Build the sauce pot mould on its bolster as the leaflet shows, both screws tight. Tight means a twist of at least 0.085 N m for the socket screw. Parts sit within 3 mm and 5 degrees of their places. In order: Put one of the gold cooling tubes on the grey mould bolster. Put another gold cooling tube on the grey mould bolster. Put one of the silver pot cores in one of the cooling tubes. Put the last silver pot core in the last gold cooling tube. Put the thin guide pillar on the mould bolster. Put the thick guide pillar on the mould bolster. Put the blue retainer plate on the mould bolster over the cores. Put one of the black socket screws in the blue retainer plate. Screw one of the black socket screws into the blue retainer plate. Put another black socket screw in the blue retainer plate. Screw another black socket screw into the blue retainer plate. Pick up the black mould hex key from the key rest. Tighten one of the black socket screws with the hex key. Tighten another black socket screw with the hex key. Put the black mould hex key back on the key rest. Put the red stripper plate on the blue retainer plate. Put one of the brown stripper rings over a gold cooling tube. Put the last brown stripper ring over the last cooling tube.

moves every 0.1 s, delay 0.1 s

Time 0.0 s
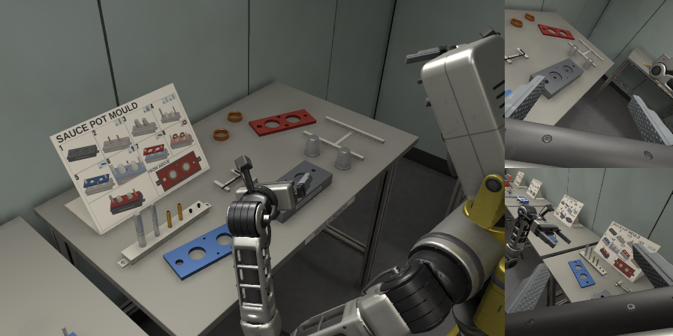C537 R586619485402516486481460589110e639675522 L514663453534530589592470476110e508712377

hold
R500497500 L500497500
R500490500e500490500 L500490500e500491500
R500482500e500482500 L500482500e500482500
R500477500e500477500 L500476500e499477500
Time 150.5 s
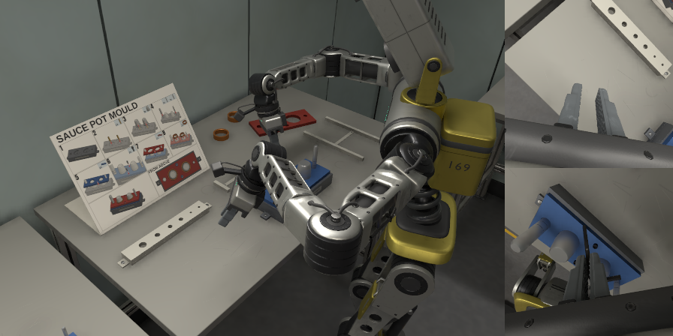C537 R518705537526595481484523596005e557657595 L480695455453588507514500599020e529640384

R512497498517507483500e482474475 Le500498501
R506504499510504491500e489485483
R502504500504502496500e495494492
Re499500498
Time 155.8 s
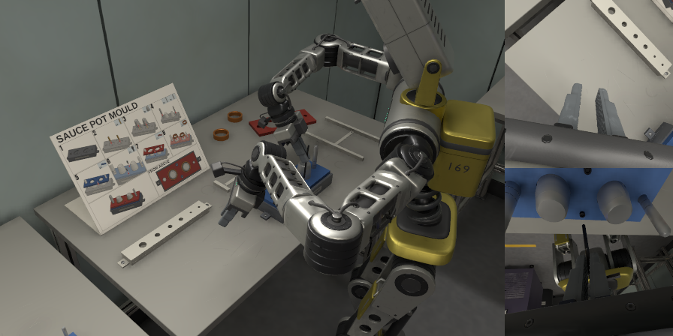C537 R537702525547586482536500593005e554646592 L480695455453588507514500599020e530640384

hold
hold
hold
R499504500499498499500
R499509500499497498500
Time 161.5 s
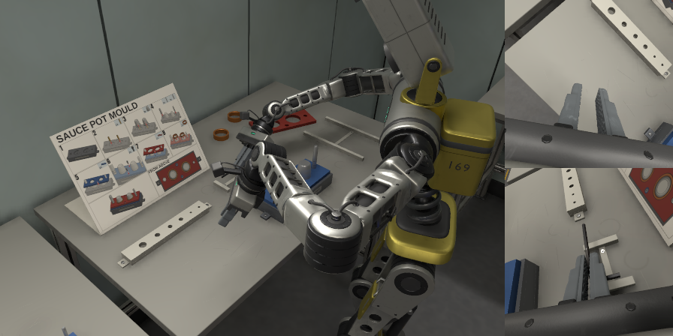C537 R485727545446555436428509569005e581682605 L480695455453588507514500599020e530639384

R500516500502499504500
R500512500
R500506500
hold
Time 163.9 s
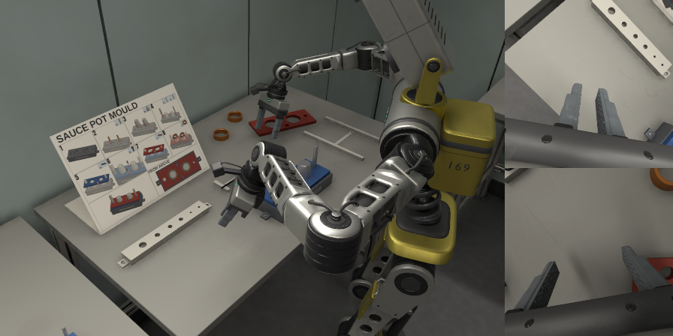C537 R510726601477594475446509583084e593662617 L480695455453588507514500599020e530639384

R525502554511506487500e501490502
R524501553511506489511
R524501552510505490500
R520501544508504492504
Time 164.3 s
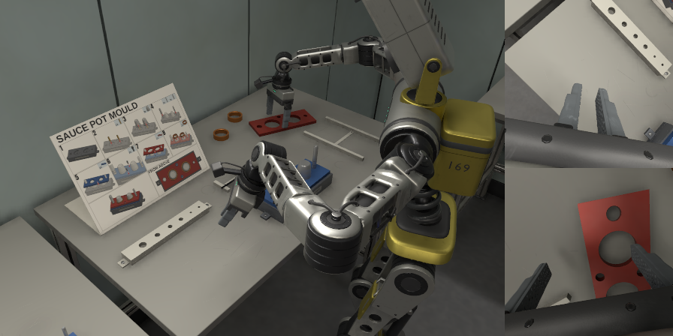C537 R521727624494600493455504589106e595658618 L480695455453588507514500599020e530639384

R514501531506503495500
R508501518
R504500508
hold
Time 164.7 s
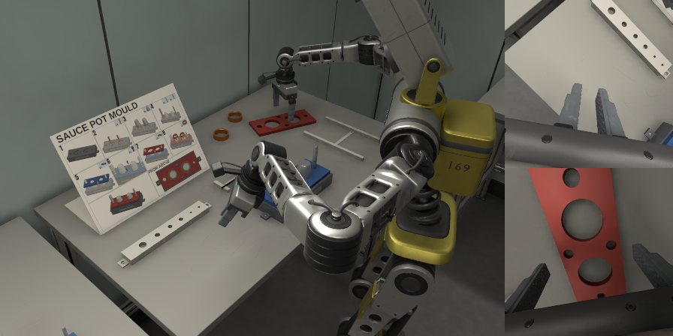C537 R526727636500600499458500591110e595657618 L480695455453588507514500599020e530639384

hold
hold
hold
R499507499501500499500
R499514499
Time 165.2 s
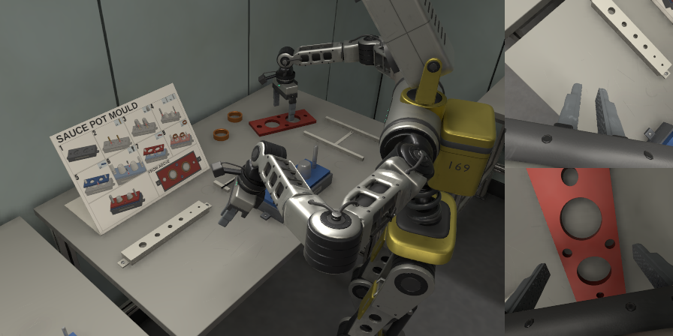C537 R527727636500600500458500591110e595657618 L480695455453588507514500599020e530639384

R499520499
R499521499
R500519499
R500513500
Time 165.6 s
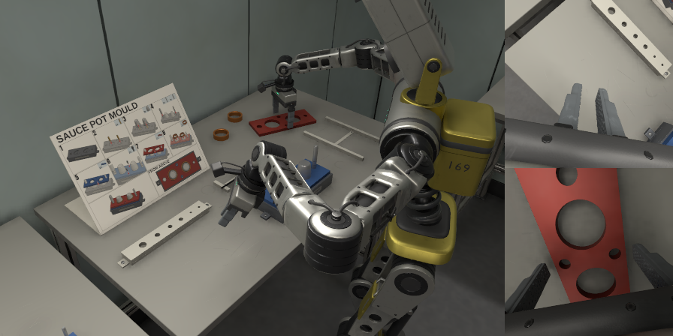C537 R526735635501600500458500591110e593660617 L480695455453588507514500599020e530639384

R500507500
hold
hold
R500500500500500500460
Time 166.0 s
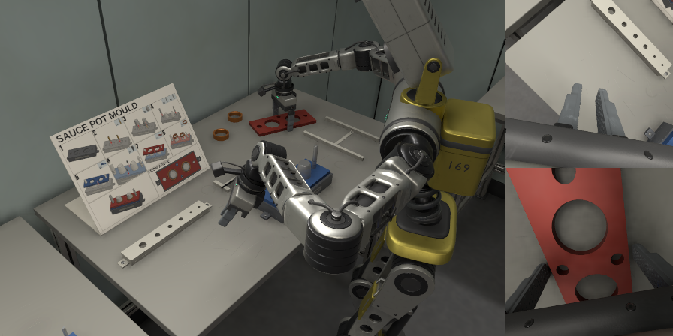C537 R526738635501600500458500591110e592662617 L480695455453588507514500599020e530639384

R500500500500500500460
R500500500500500500460
R500500500500500500490
R500500500500500500490
R500500500500500500490
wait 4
R500491495500499500500
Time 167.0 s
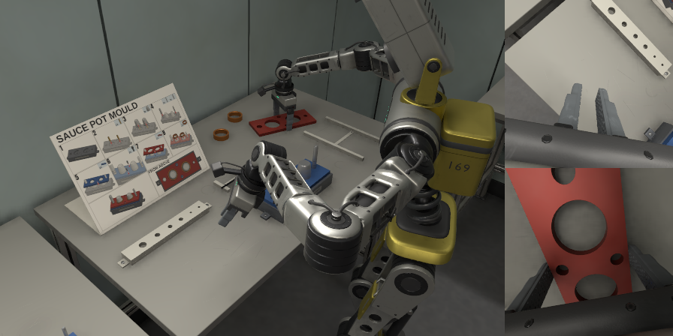C537 R526738635501600500458500591096e592662617 L480695455453588507514500599020e530639384

R500481487500497500500
R500472473500496500500
R501468460500496500500
R500468453500496500500
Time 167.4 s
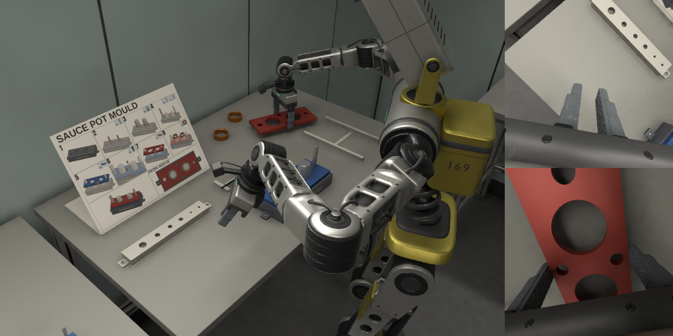C537 R527732630501600500455500589096e595659618 L480695456453588507514500599020e530639384

R501469452500496500500
R501471451499495500500e500490501
R501472450499494500500e496489500
R501474449500494500500e492490499
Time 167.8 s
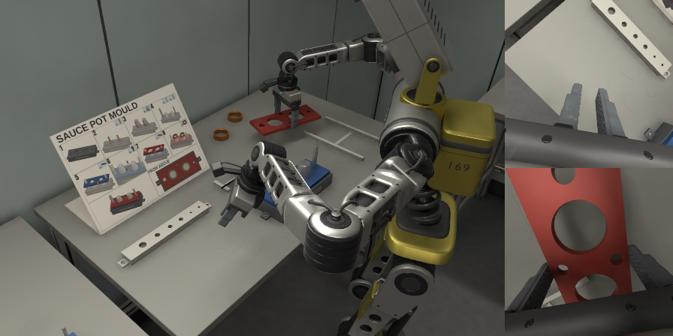C537 R527719609501600501450500586096e598655619 L480695456453588507514500599020e530639384

R501475448500493500500
R501477447499493500500
R500479447499493500500
R501482446500493500500
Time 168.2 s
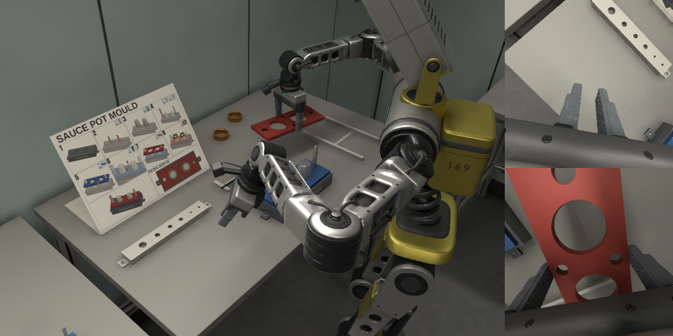C537 R528709587500600501441500581096e592652618 L480695456453588507514500599020e530639384

R501484446500493500500
R501487445500494500500
R502490445500494500500
R502491445499494500500
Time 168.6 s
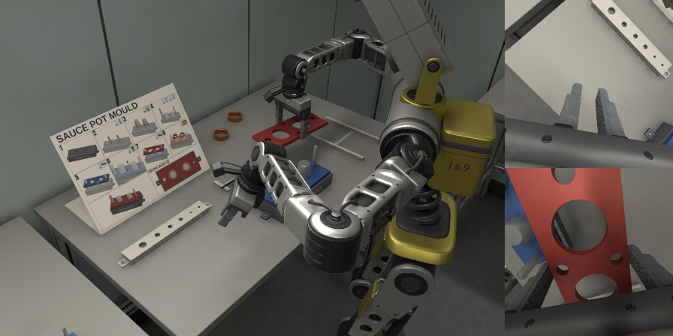C537 R528703564501600501434499575096e580651613 L480695455453588507514500599020e530639384

R502492445499495500500e464495476
R501495446500496500500e462495470
R501498450500496500500e466497470
R501503465500496500500
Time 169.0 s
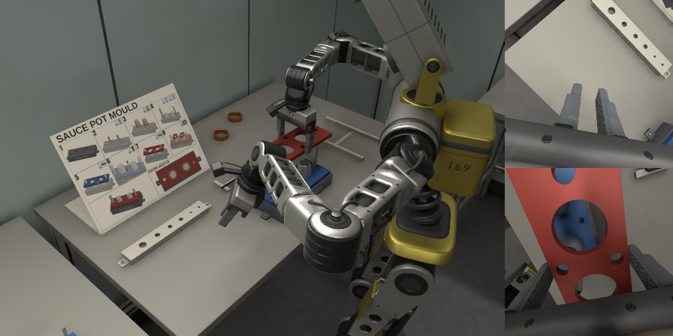C537 R529701540501600501429500570096e564649602 L480695455453588507514500599020e529639384

R501508482499496500500
R501506494
R500501498
hold
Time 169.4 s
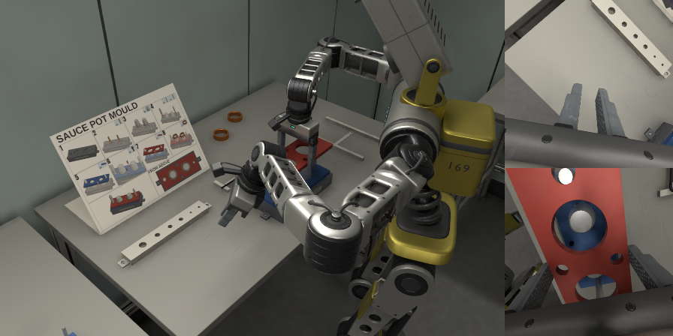C537 R529703530501600501425500566096e558650596 L480695456453588507514500599020e530640384

hold
R502499501
R503499502501500500500
hold
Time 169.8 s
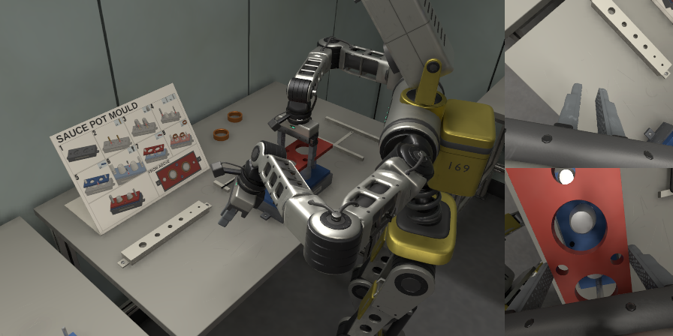C537 R529703530501600500425500566096e558651596 L480695455453588507514500599020e530640384

R500499500
R500502500
R500505500
R500507500
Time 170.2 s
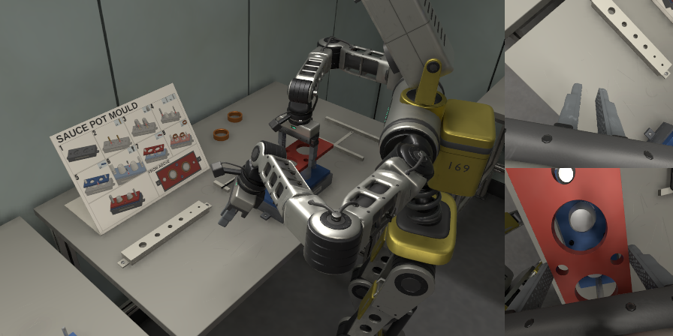C537 R530704530501600501425500566096e558651596 L480695455453588507514500599020e530640384

R500509500
R500516500
R500524500
R501527500
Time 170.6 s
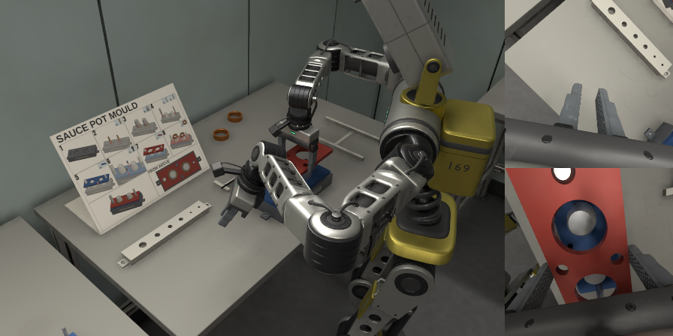C537 R530709530501600501425500566096e558654596 L480695455453588507514500599020e530640384

R501526500
R501522500
R500517500
R500511500
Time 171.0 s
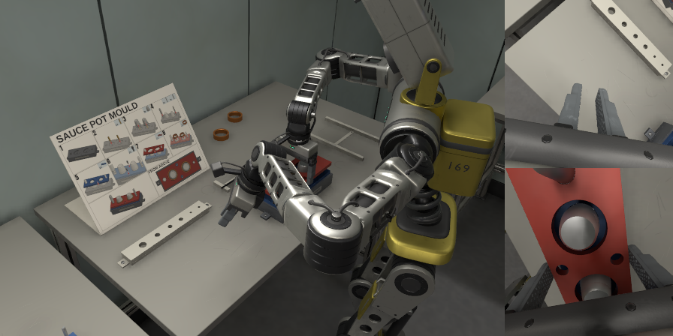C537 R530721530501600501425500566096e558660596 L480695455453588507514500599020e530640384

R500507500
hold
hold
hold
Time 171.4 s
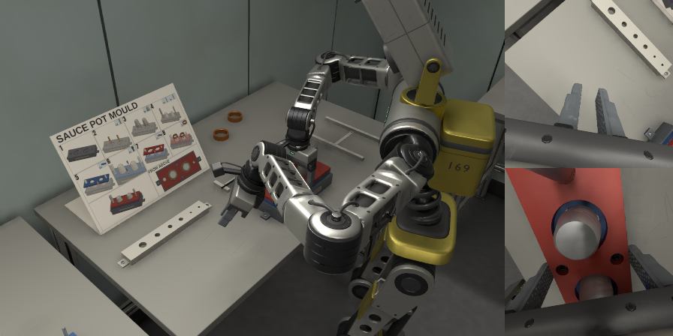C537 R530725530501600501425500566096e559662595 L480695455453588507514500599020e530640384

R500501500500500500512
hold
R501500500
hold
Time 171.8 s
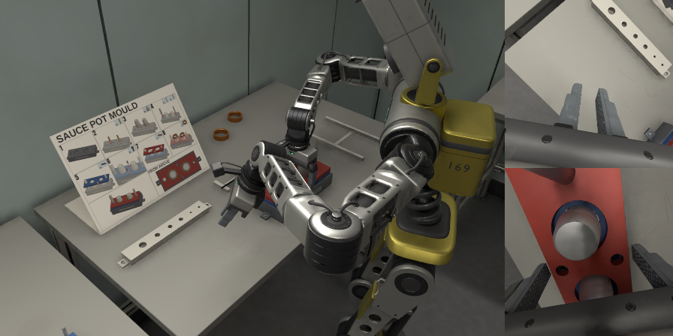C537 R530725530501600501425500566108e559662595 L480695455453588507514500599020e530640384

R500498500
R500490501
R499482502500502501495
R493478509501507503500
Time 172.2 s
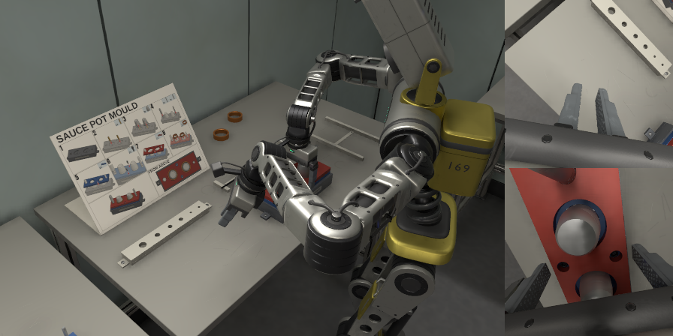C537 R530722530501600501425500566108e559661596 L480695455453588507514500599020e530640384

R486480518502513506492
R478487529502515507500
R472493538501515507500
R470499543500514506500
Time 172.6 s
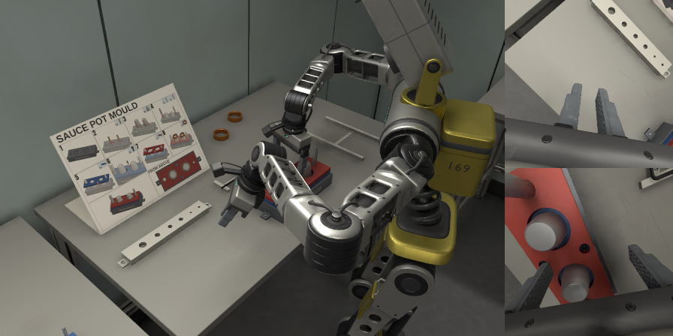C537 R523715540492600504439492579100e562657600 L480695455453588507514500599020e530640384

R470503543500513506495
R470506541501514507500
R471506540500515508497e511499508
R472506539499515508500
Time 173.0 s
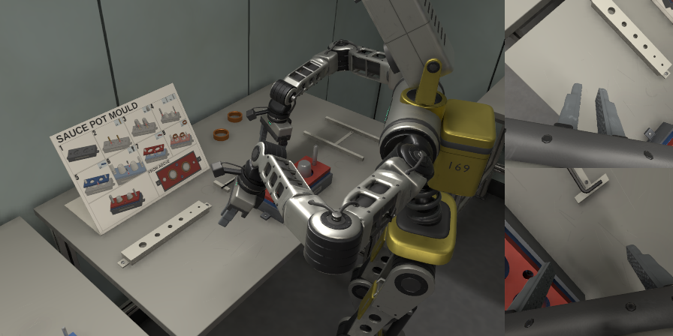C537 R510717558484598506458487590092e568657605 L480695455453588507514500599020e530640384

R472505539499516509497
R472506538499516509500
R472505538499515509500
R472505538498515509500
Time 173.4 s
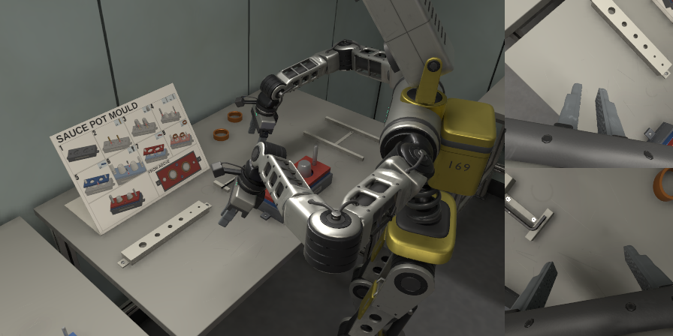C537 R497719575474596510482485597089e572657608 L480695455453588507514500599020e530639384

R472505539497515509495
R471506540497514509500
R470507541497512508500
R470508542497511507500
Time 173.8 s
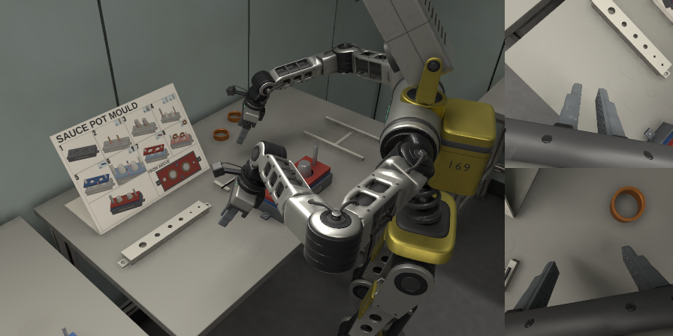C537 R485722592464593512505489599084e573660608 L480695455453588507514500599020e530639384

R471510541497511508494
R473512536497512508500
R478515530497512508500
R485514518497509507500
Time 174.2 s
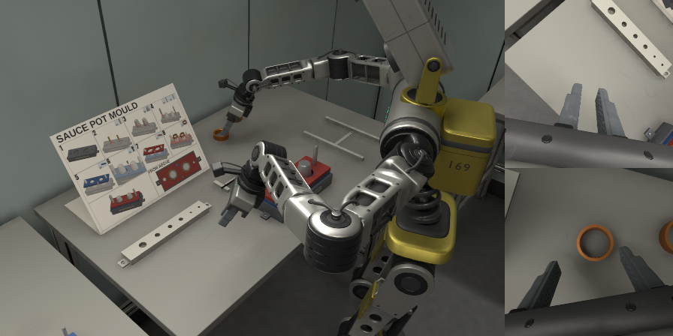C537 R473726609457589515523495597078e569664604 L480695455453588507514500599020e530639384

R493511507498506505500
R497506501499503503500
R499502499500501501497
R500500499500500500497
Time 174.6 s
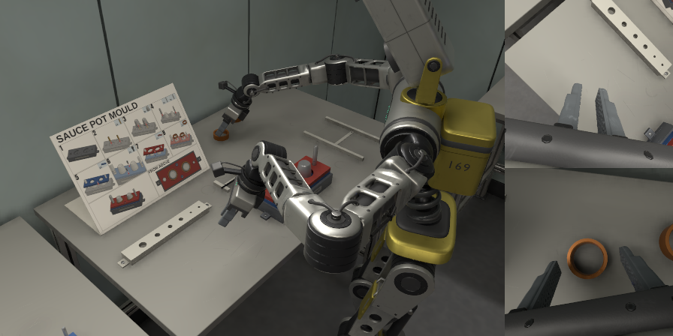C537 R470730613453587516531500595078e567667601 L480695455453588507514500599020e529639384

R500500499
hold
hold
R497504499
R494509499500500501500
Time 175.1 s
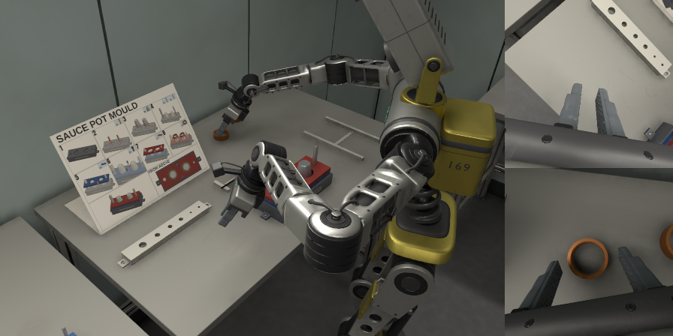C537 R470730613453587516531500595075e567667601 L480695455453588507514500599020e529639384

R494510500
R495508501
R497504501
hold
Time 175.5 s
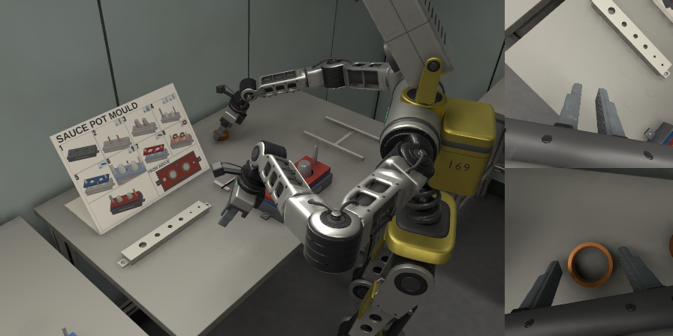C537 R468734612452586516531500595075e564669598 L480695455453588507514500599020e529639384

R500500500
R500500500500500500460
R500500500500500500460
R500500500500500500460
R500500500500500500490
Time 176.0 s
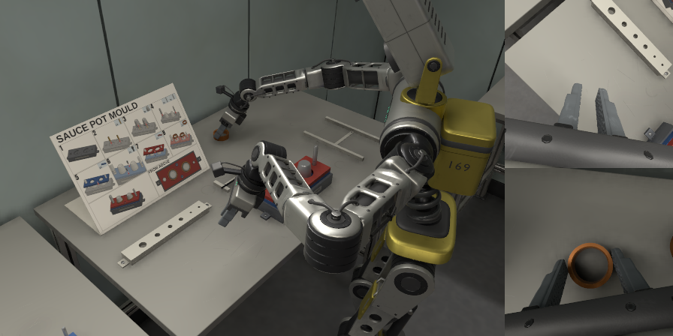C537 R468734612452586516531500595057e564669598 L480695455453588507514500599020e530639384

R500500500500500500490
R500500500500500500490
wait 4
R503492495500498500500
R506483488500496500500
R513476477500495500500
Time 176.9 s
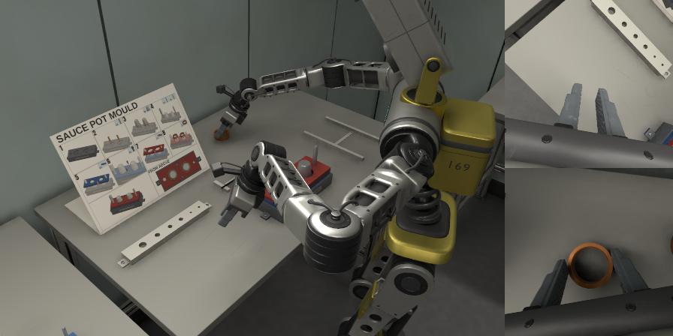C537 R469732611452586515529500596057e565669599 L480695455453588507514500599020e530639384

R520474466500495500500
R524475460500495500500e520485519
R524476458500495500500
R525477457499494499500
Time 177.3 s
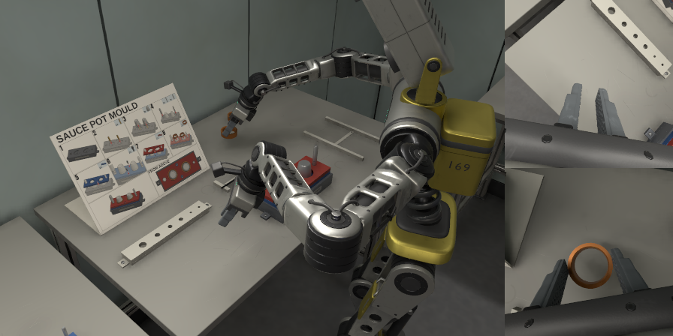C537 R477722596450586512522500597057e573664607 L480695455453588507514500599020e530639384

R525478456499493499500
R525479456500492500500
R526481455500492500500
R526484454500491500500
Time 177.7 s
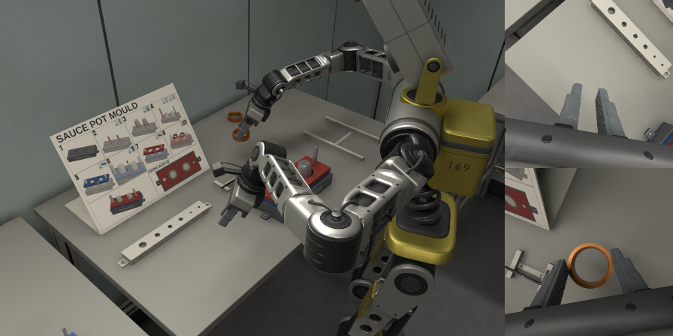C537 R488713578450586506512500599057e577660611 L480695455453588507514500599020e530639384

R526486454500491500500
R527488453500491499500
R527490452499491499500e492497496
R527493452499492500500e488497493
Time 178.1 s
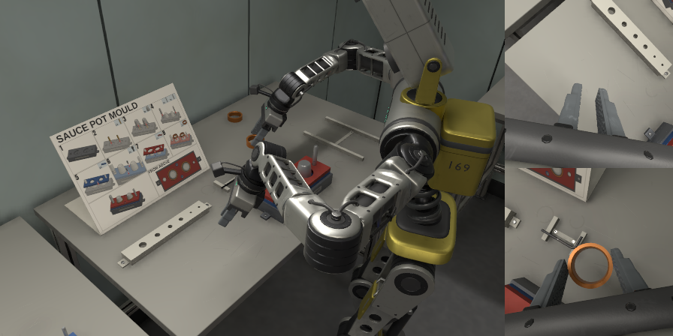C537 R500707558450586500499499600057e577659611 L480695455453588507514500599020e530639384

R528496452500493500500
R528498452500494500500
R527500453500494500500
R526502455500494500500
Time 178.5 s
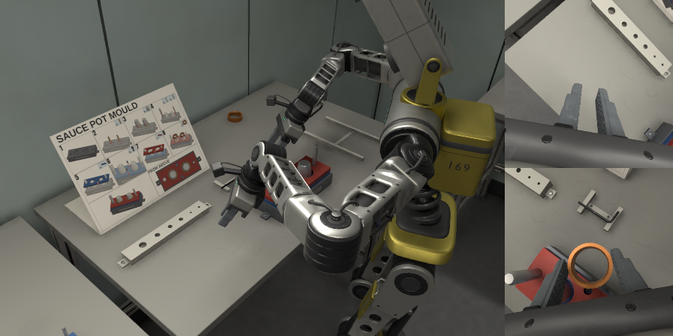C537 R512705537449586495489500599057e571659607 L480695455453588507514500599020e530639384

R524504459500494500500
R517508471500495499500
R509511485500496499500e493504492
R503507494
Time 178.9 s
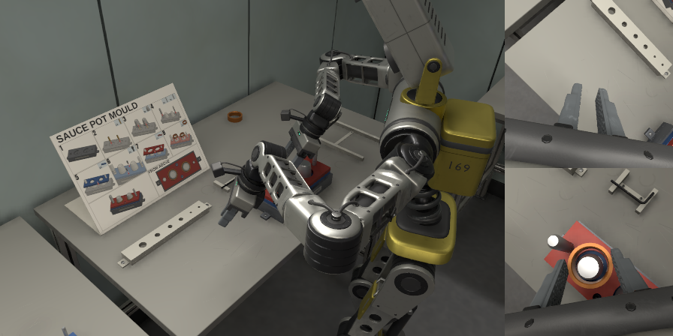C537 R521708522451586491481499598057e562662599 L480695455453588507514500599020e530639384

R501502498
hold
hold
R501501501
R501503502
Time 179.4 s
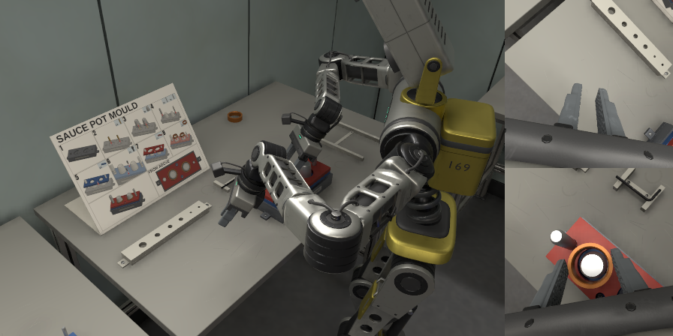C537 R521709521451586490480500598057e561663598 L480695455453588507514500599020e529639384

R501509501
R500515501
R500518500
R500517500
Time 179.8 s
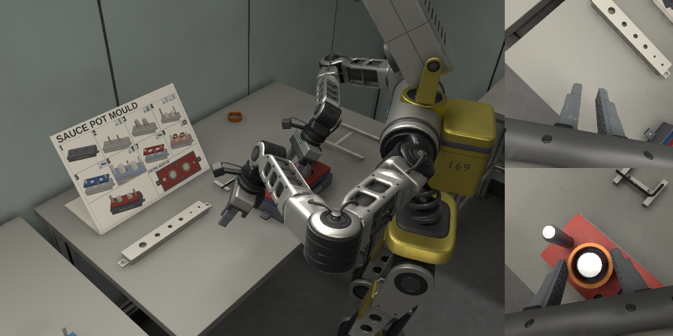C537 R521714522451586490480499598057e562665598 L480695455453588507514500599020e530639384

R500514500
R500511500
R500508500
R500506500
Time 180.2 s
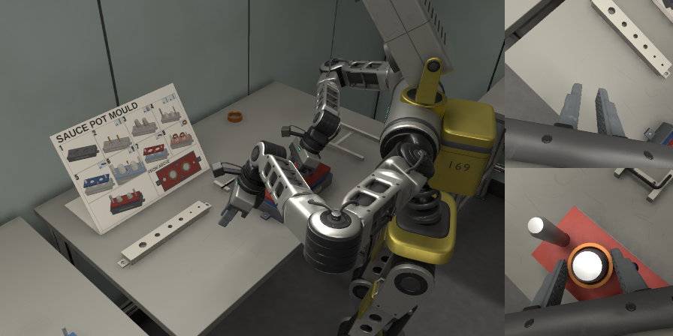C537 R521720522451586490480500598057e564669598 L480695455453588507514500599020e530639384

R500504500
hold
hold
R500500500500500500510
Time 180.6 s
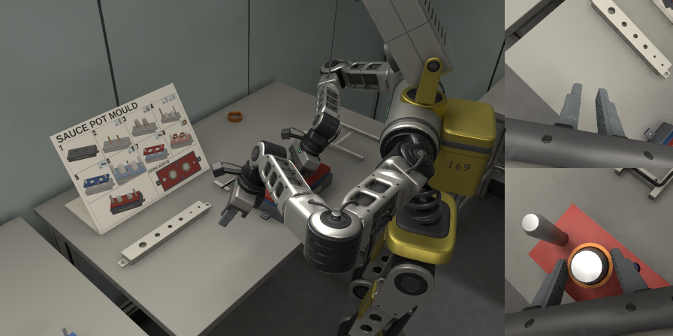C537 R521721522451586490480500598057e564670598 L480695455453588507514500599020e530639384

R500500500500500500508
R500498500
R501489500
R500478502
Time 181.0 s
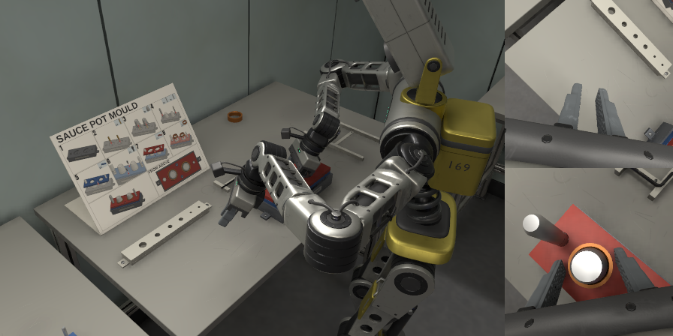C537 R521720522451586490480500598065e564670598 L480695455453588507514500599020e530639384

R496470513500504501500e502480509
R491468525499509501500
R487479539499510501503
R484494548500509501500
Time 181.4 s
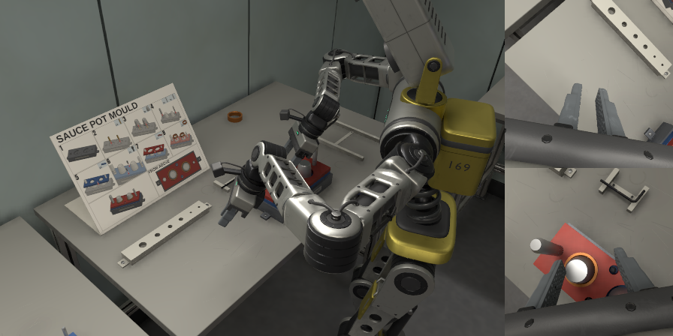C537 R519708529449586493488500599065e565663601 L480695455453588507514500599020e530639384

R483503553500509501500
R482506553500509500500
R483508553500509501500
R483509553500510501500e524497512
